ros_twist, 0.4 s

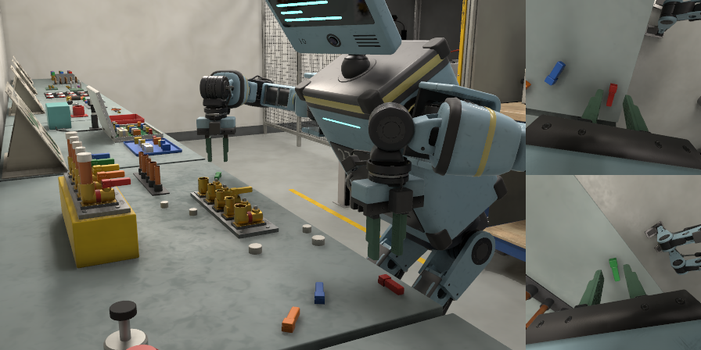R 373 -372 60, 0 0 -100, -90 44 1, 36. L 357 437 62, 0 0 -100, -100 2 0, 36. Base. Camera 877 1118 408, -39 -89 -25, -91 40 -1

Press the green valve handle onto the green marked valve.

right_twist: {linear: {x: 0.000, y: 0.000, z: -0.027}, angular: {x: 0.00, y: 0.00, z: -0.02}}
right_gripper: {position: 0.033}
left_twist: {linear: {x: 0.000, y: 0.000, z: 0.000}, angular: {x: 0.00, y: 0.00, z: 0.00}}
left_gripper: {position: 0.036}
cmd_vel: {linear: {x: 0.000, y: 0.000}, angular: {z: 0.000}}
